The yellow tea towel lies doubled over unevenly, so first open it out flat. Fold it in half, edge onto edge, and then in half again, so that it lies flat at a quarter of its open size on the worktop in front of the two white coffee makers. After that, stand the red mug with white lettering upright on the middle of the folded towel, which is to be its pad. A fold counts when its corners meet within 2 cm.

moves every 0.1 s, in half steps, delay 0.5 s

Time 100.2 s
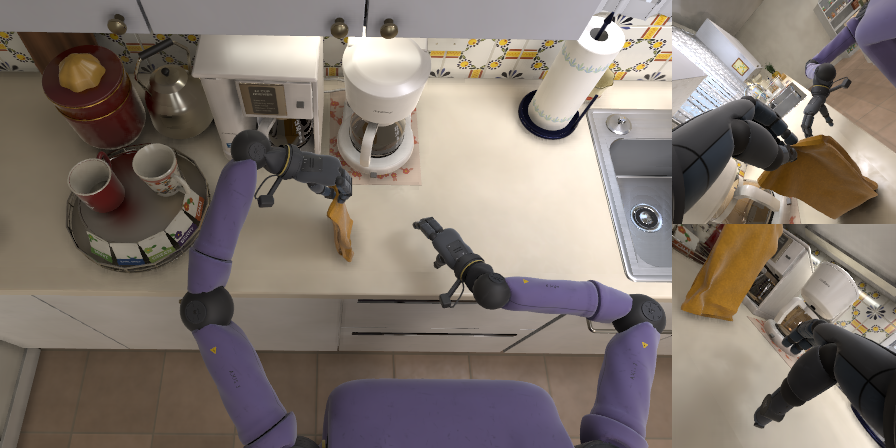C566 R557765353481589542459454579083t517489604i526592606m507592606e652742305 L506721361536593500407536501000t516469606i526456607m507456607e449719302

hold
hold
hold
hold
hold
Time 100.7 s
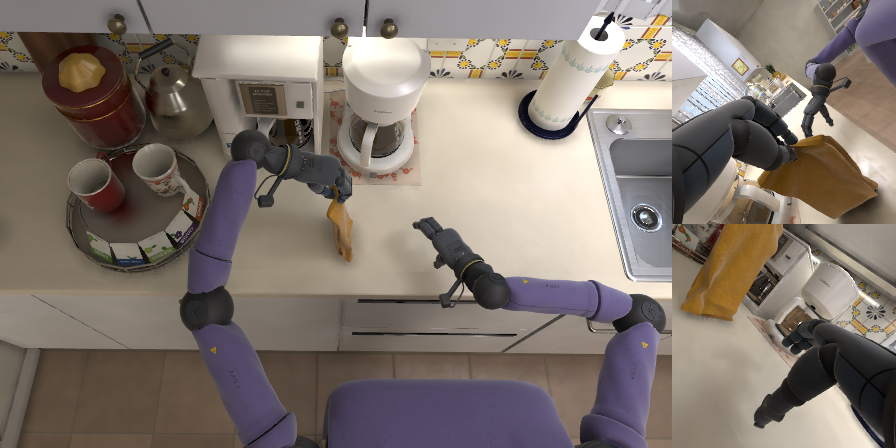C566 R557765353481589542459454579083t517489604i526592606m507592606e652742305 L506721361536593500407536501000t516469606i526456607m507456607e449719302

hold
R482498504488500511500t500499500i500502499m500502499
R462498511476502522500t500491495i500514491m500514491
R454498513473502527500t498483489i500518488m500517488 L500498498
R454500513473502527500t499482487i500517487m500514490
R456500513473500527500t500488490i500510492m500510492
R458498512473500527500e469512509
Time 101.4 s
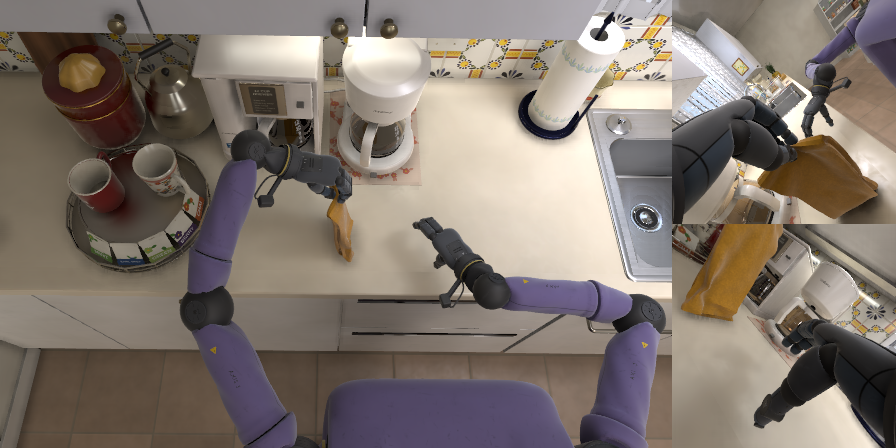C566 R557765353481589541460455580083t517489604i526592606m507592606e652742305 L506721361536593500407536501000t516469606i526456607m507456607e449719302

R458496512473502527500e469510509
R458496512473502527500t501499499
R458500512473502527500
R460500514475502526500
R458500512475502526500
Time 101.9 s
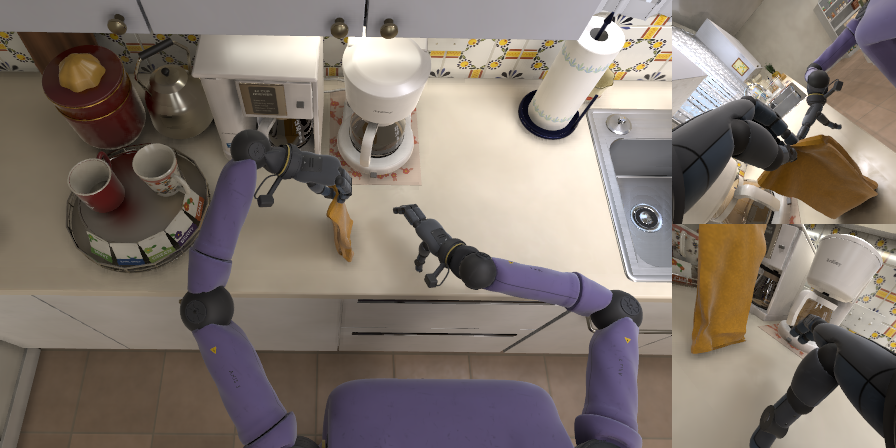C566 R544765356459589518470468590083t516470592i526611593m507611593e644746308 L505721361536593500407536501000t516469606i526456607m507456607e449719302

R455502511473500527500
R455504509473500527500
R459506508475502524500
R466508504485502516500
R473510500
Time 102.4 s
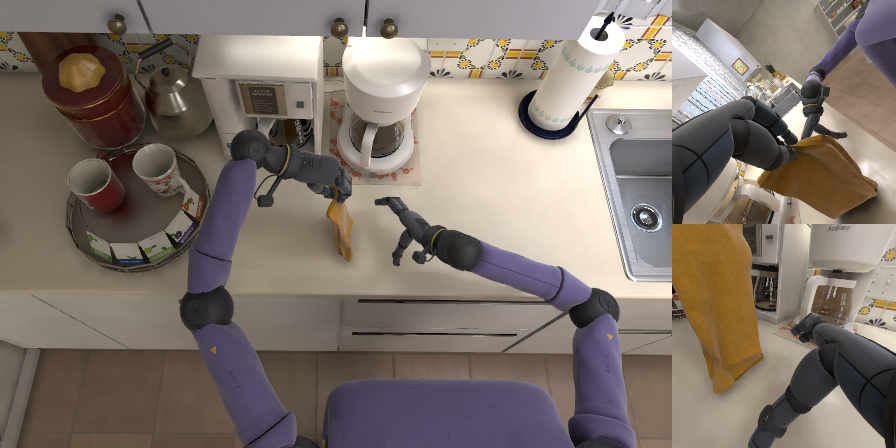C566 R532765360438579498478485596083t517469590i526613592m507613592e636750310 L505722361536593500407536501000t516469606i526456607m507456607e449719302

R479512497500500502500e478502501
R481514496
R480514494
R480516494
R481516498
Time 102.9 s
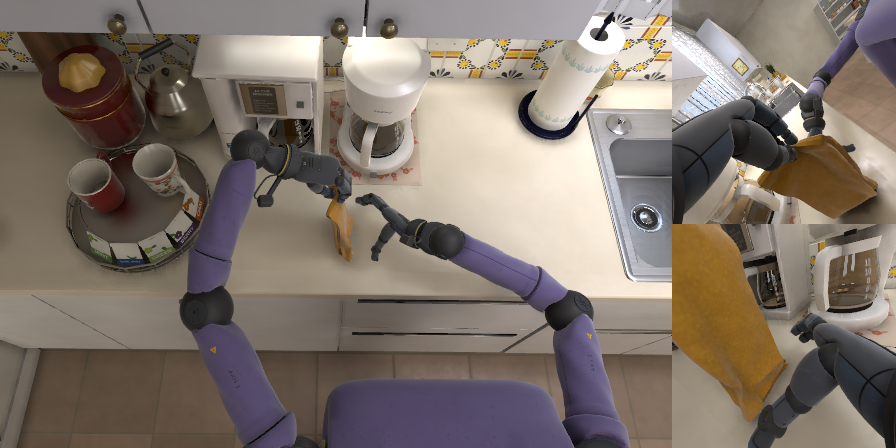C566 R520766362424564484480500598083t517469590i526613592m507613592e626756311 L505721361536593500407536501000t516469606i526456607m507456607e449719301

R481516498
R481514498
R483512496
R491508496
hold
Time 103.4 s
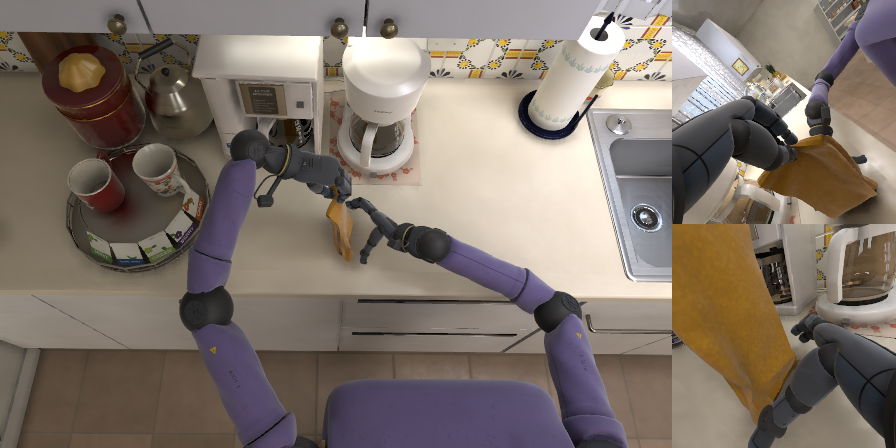C566 R514771362424563484480500598083t517469590i526613592m507613592e621757311 L505722361536593500407536501000t516469606i526456607m507456607e449719301

R501496498
hold
Rt500503503i500494505m500494505
Rt500510508i500488509m500488509
Rt500511509i500489509m500489509
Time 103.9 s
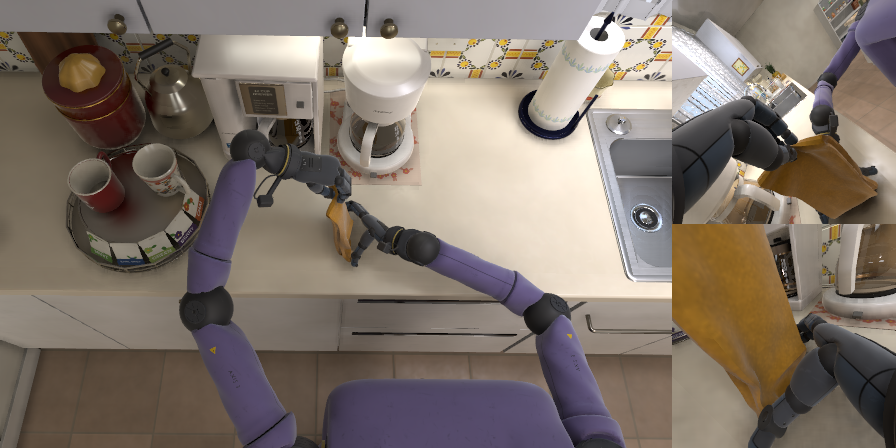C566 R510775362424563484480500598083t517469590i526613592m507613592e616759310 L505721361536593500407536501000t516469606i526456607m507456607e449719301

Ri500490507m500490507
Rt500505503i500496503m500496503
Rt500504502i500496502m500496502
Ri500496502
Rt500509503i500486503m500492502
Rt501522506i500476504m500486504
Rt501522505i500477503m500487503
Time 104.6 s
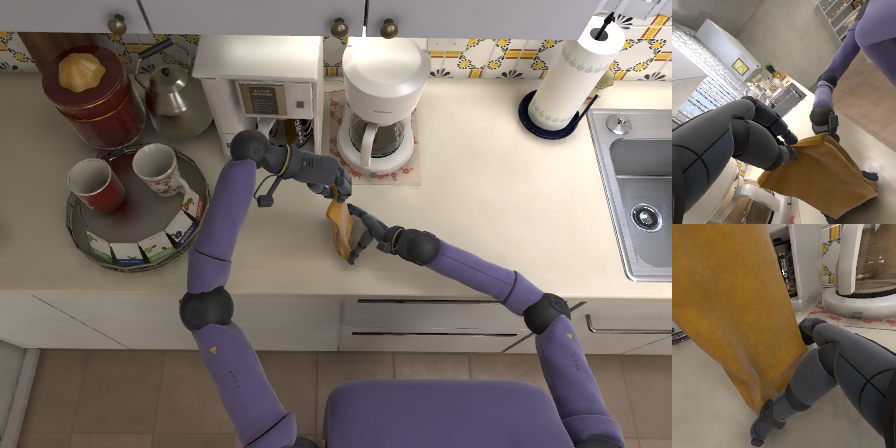C566 R510775362424563484480500598083t517479599i526601601m507601601e616759310 L505721361536593500407536501000t516469606i526456607m507456607e449719301

Rt500515503i500480502m500489502
Rt500507501i500490500
Rt499499502i500495500
Rt500503501i500491499m500494499
Rt500501500i500493499m500495499
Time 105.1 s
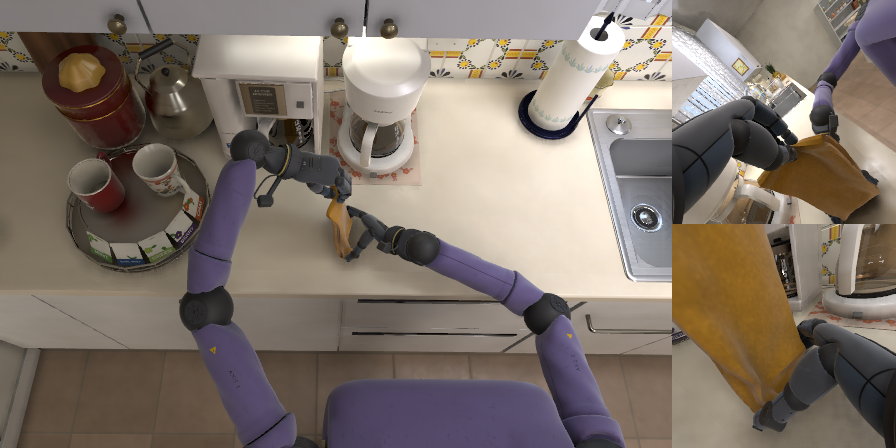C566 R510775362424563484480500598083t517489603i526589605m507589605e616759310 L505721361536593500407536501000t516469606i526456607m507456607e449719301

Rt500500499i500495499m500497499
Rt500497499i500499500
Rm500501500
hold
hold
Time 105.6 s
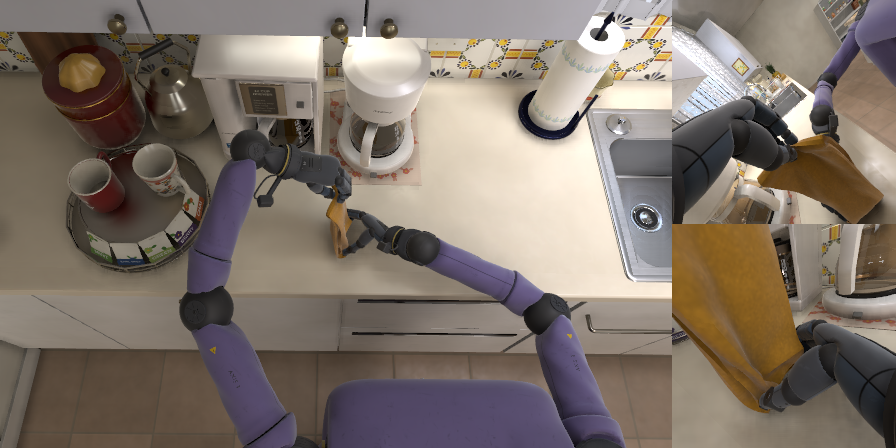C566 R510775362424563484480500598056t517503607i526575607m507575607e616759310 L505721361536593500407536501000t516469606i526456607m507456607e449719301

Rt500499499
Rt500491498i500510499m500510499
Rt499478494i500527495m500526496
Rt499471488i500536490m500536490
hold
Rt499488491i500517491m500516492
Rt500495495m500507495
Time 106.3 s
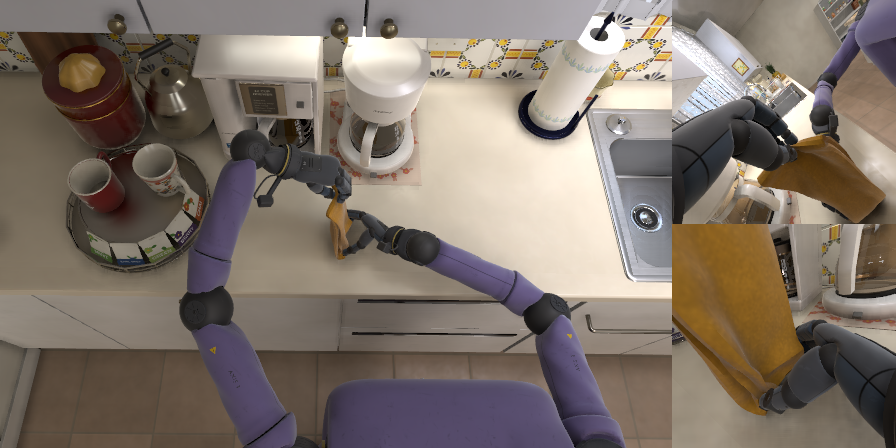C566 R510775362424563484480500598053t517502606i526571606m507571606e616759310 L505721361536593500407536501000t516469606i526456607m507456607e449719301

hold
hold
hold
R503496497
R518492500
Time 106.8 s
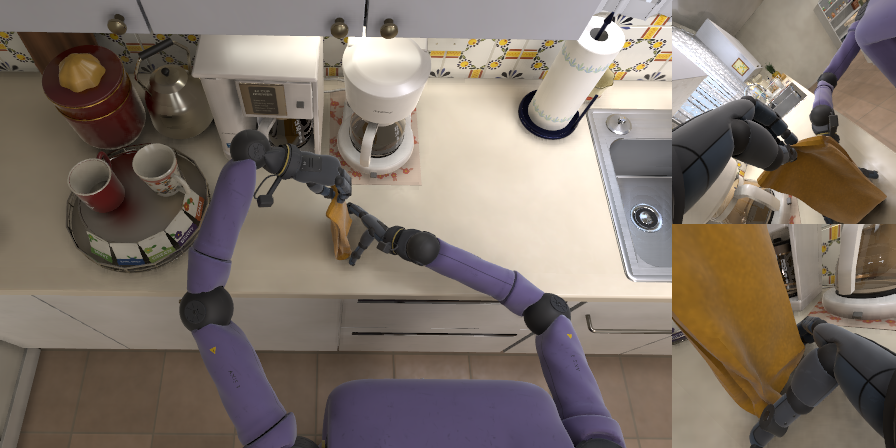C566 R510775362424563484480500598083t516473595i526607597m507607597e616759310 L505721361536593500407536501000t516469606i526456607m507456607e449719301

R533486502
R540482503
R538482503
R539482501
R541482499503500497500e533484502
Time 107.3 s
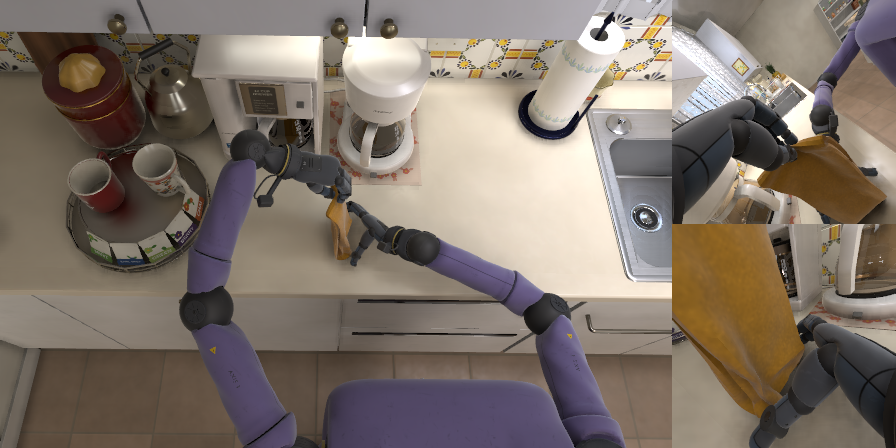C566 R510774362424563484480500598083t516471592i526610594m507610594e616759310 L505721361536593500407536501000t516469606i526456607m507456607e449719301

R544482494511498487500
R545480491517496477500
R546480487521496475500
R548478485523496474500
R550480484523496474500
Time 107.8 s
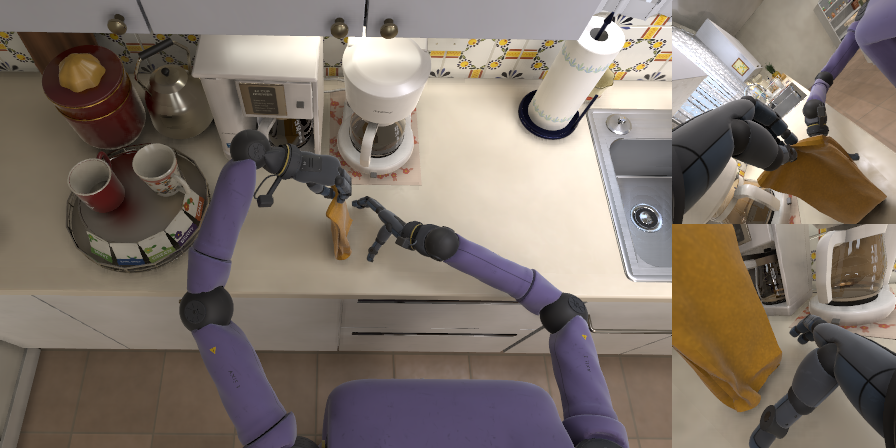C566 R520771363424563484480500598083t516471592i526610594m507610594e624758310 L505721361536593500407536501000t516469606i526456607m507456607e449719301

R548480485523496474500
R547480483523496474500
R543480484521496477500
R528488489513496485500
R511494495
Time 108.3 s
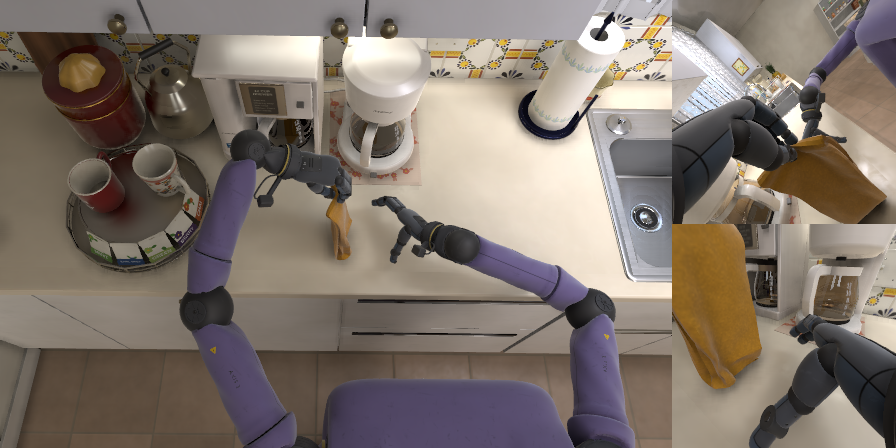C566 R533767361439579495476487596083t516471592i526610594m507610594e634751310 L505721361536593500407536501000t516469606i526456607m507456607e449719301

hold
hold
hold
hold
hold
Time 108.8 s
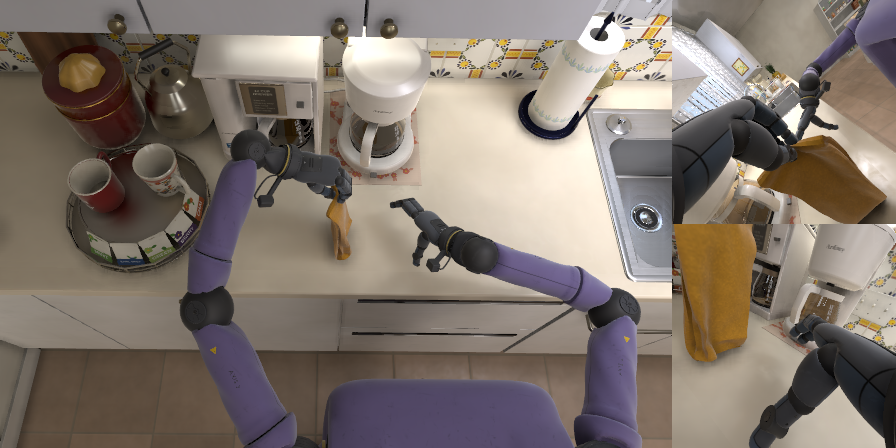C566 R543764358455589508469477592083t516471592i526610594m507610594e643744309 L505721361536593500407536501000t516469606i526456607m507456607e449719301

hold
R493498497503502497500t500503503i500494505m500494505 L486498495
R485498499509502494500t500509508i500488509m500488509 L472498494
R481498498510500491500t500511508i500488509m500488509e478490509 L464502496500500502500
R482498500510500491500t500510506i500488508m500488508e477488507 L467504498
R484498500510502491500t500509505i500487505m500487505 L469504497
R485498499510502491500t500520505i500487503m500487503 L468506495500500502500
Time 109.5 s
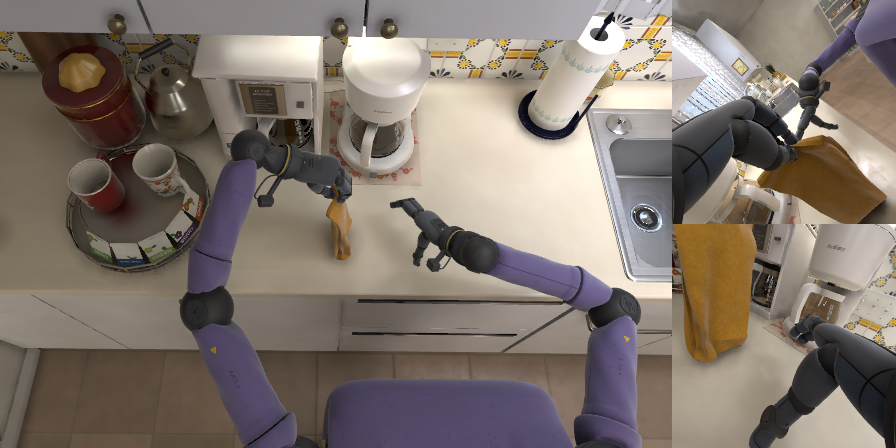C566 R543764358455589507469477592083t516471592i526610594m507610594e643744309 L505721361536593500407536501000t516469606i526456607m507456607e449719302

R485500497510500491500i500488501m500488501 L466512496499500504500
R485500499511500493500t500511502i500488500m500488500 L467516498
R491498498507502496500t500508501i500488500m500488500 L468520495501500504500
Ri500494500m500494500 L468520493501500504500
Ri500495500m500495500 L470518493
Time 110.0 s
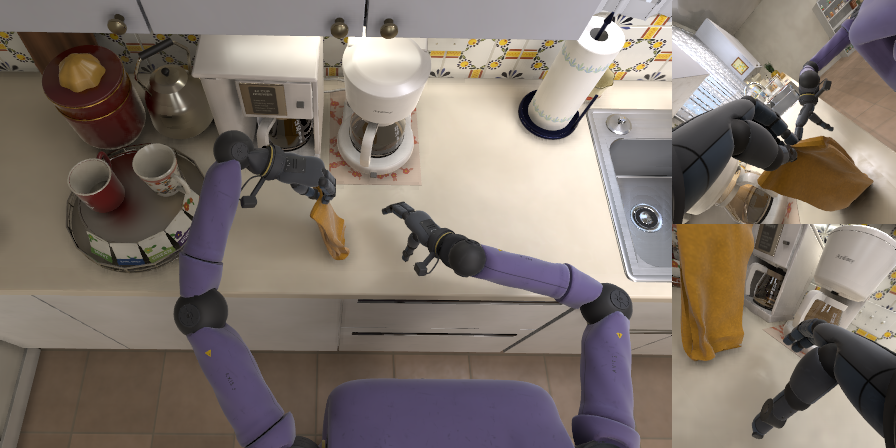C566 R539764359462591515468471590083t516483602i526594606m507594606e638742310 L497722361535594501406535502000t516469606i526456607m507456607e446719300

Ri500497500m500497500 L472518496499500502500
Rt500502500 L483510498
L495502497500500502500
hold
R501498498t500502500
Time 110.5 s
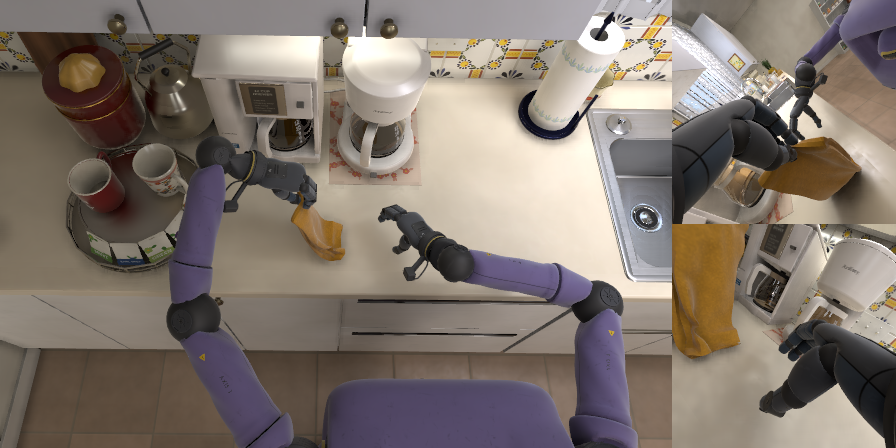C566 R536764359467592522468467589059t516502606i526576607m507576607e634742312 L487728361532595501405532502000t516469606i526456607m507456607e442722298

hold
hold
R501498498t500502500i500496500m500498500 L503496495
Rt500501500i500499500m500499500 L505494495
Rt501504500i500496500m500498500
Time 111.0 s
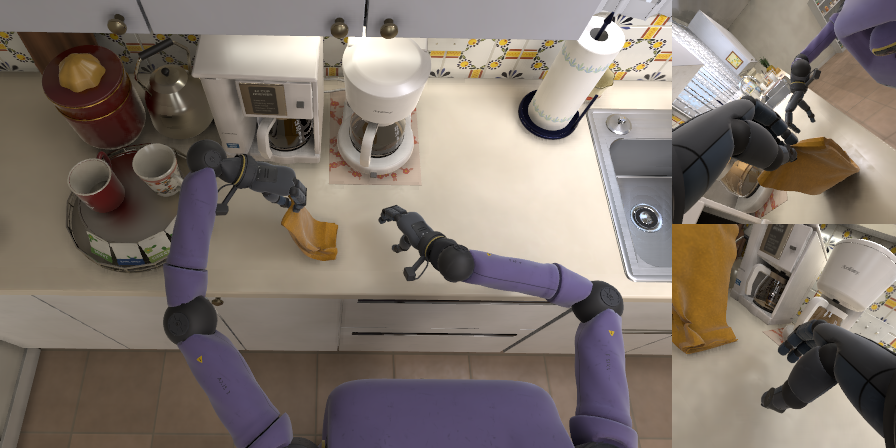C566 R536764359467592522468467589052t516506606i526573607m507573607e634742312 L483731361531595500405531501000t516469606i526456607m507456607e441723297

R501498498t500500499i500501500m500501500
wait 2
Rt500499500 L483518496
L464536496500500502500
L455544494
L457542494501500504500e486512493
L459544493
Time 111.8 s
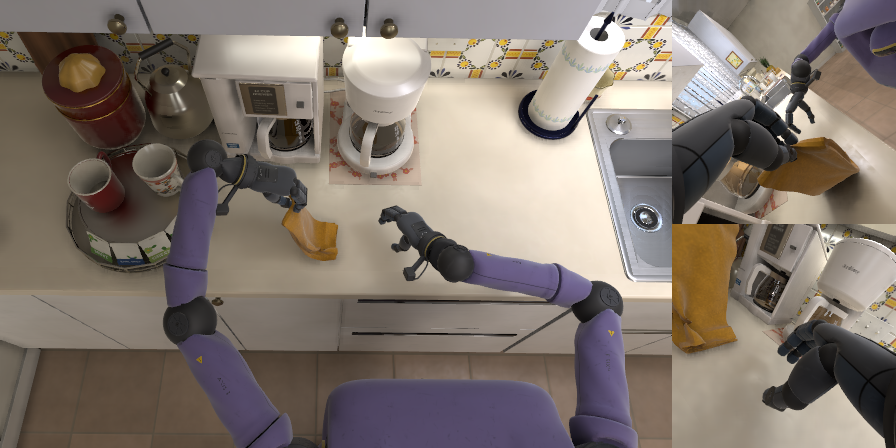C566 R536765360467592522468467589049t517508605i526572607m507572607e634742312 L483730360531595500405531501000t516469606i526456607m507456607e441723297

L460546495501500504500
L464546494
L466544496
L468544495
L468544495
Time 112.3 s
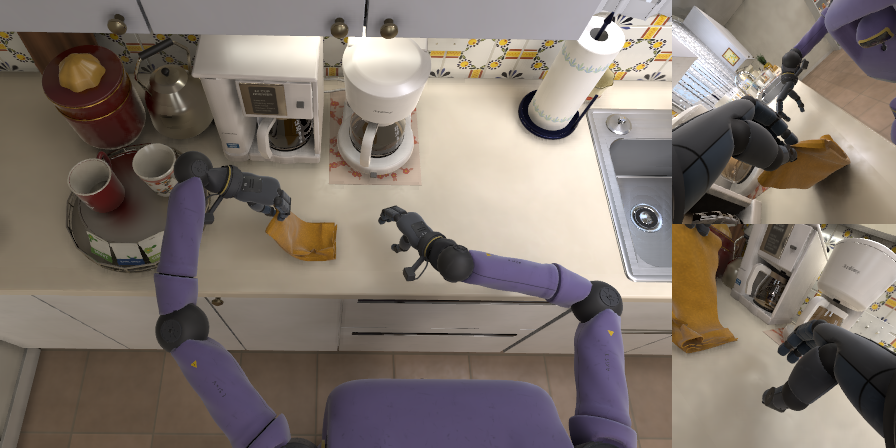C566 R536765359467592522468467589050t517507605i526573607m507573607e634742312 L473741360529596500404529502000t516469606i526456607m507456607e437727295

L470542495
L472538494
L474534496
L476532495
L480530494
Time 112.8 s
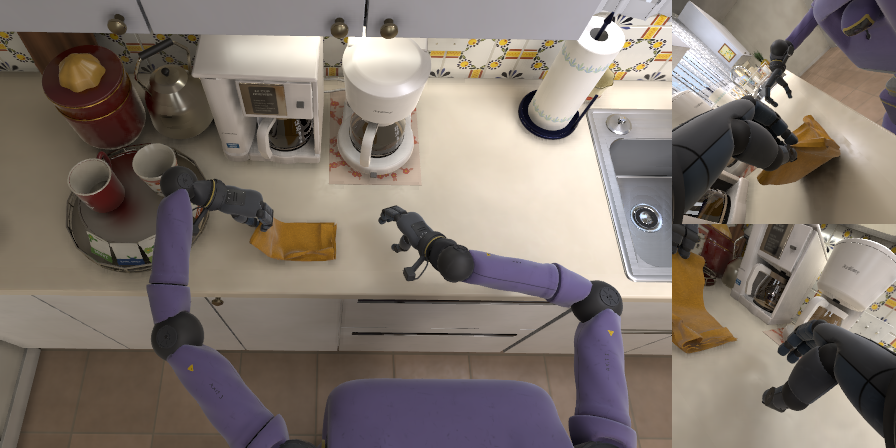C566 R536765360467592522468467589050t517507605i526573607m507573607e634742312 L463754359528596501404528502000t516469606i526456607m507456607e434732292

L480530494
L480528494
L482526494e509504512
L485526495
L486522495
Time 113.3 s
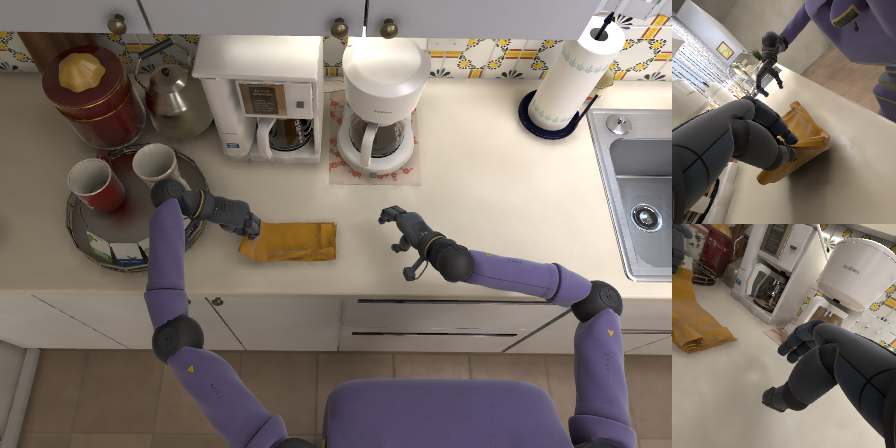C566 R536765359467592522468467589050t517507605i526573607m507573607e634742312 L455764359528596501404528502000t516469606i526456607m507456607e433737292

L493514496
hold
hold
hold
R472496494499486494500t500505500i500495500m500495500
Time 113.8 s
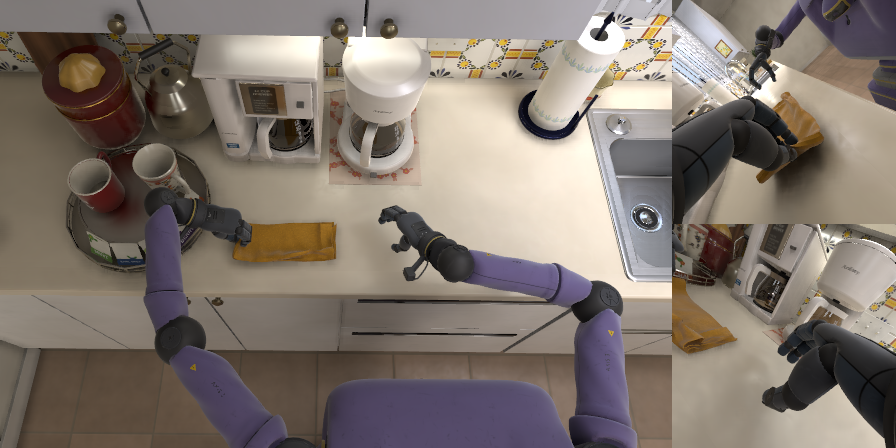C566 R536765359467592522468467589050t517507605i526573607m507573607e634742312 L450773358528596501404528502000t516469606i526456607m507456607e433739292

R442494491497472488500
R429492488499466488500t500505500i500495500m500495500e441474512
R431494487499466488500t500504500i500495500m500495500e440474508
R436492488497468488500t500504500i500495500m500495500
R436488488497468488500t500504500i500495500m500495500
R435492487500468490500t500504500i500495500m500495500
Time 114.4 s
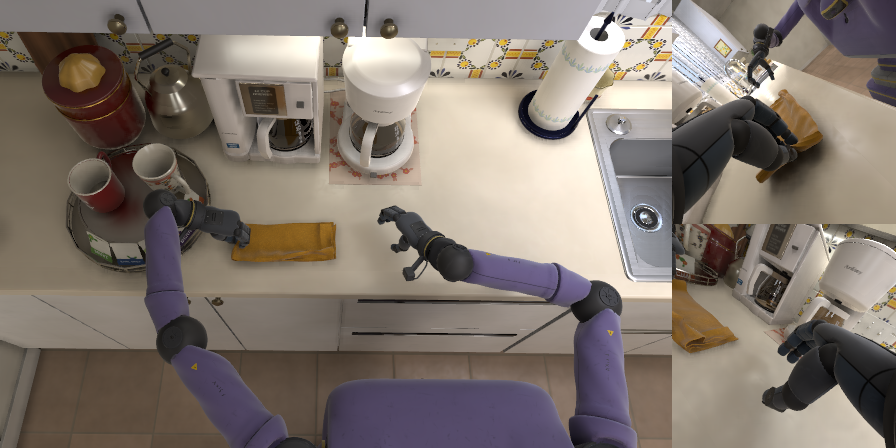C566 R533765359467592520464468587049t517508606i526572607m507572607e632742312 L449774358528596501404528502000t516469606i526456607m507456607e433740292

R437496486500468490500t500504500i500495500m500495500e429484494
R438498488497468488500t500504500i500495500m500495500e420480490
R438502488499470488500t500504500i500495500m500495500e412492486
R435522487501480494500t500504500i500495500m500495500e414514483
R439536486500492498500t500504500i500495500m500495500 L503496497
